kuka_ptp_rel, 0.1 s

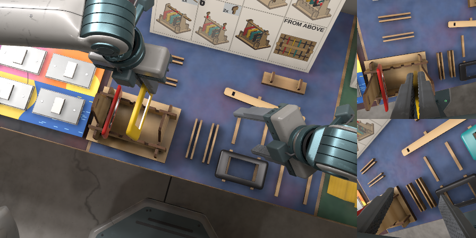R joints 103 50 -88 136 -85 66 -50, 463 -101 152, 17 44 -88, -62 -65 -44, 81. L joints 112 40 -89 119 114 -85 79, 486 123 206, 0 -18 -98, -1 -98 18, 7. Torso joints 575. Base. Camera 269 17 1001, 21 4 -98, 27 -96 2

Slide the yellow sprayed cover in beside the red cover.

R: PTP_REL {A1 0.10, A2 0.54, A3 -2.02, A4 -1.30, A5 -0.16, A6 2.76, A7 4.68}
L: PTP_REL {A1 -0.70, A2 0.41, A3 -0.90, A4 0.84, A5 -1.49, A6 -0.34, A7 -0.23}
L: GRIP(0.3)
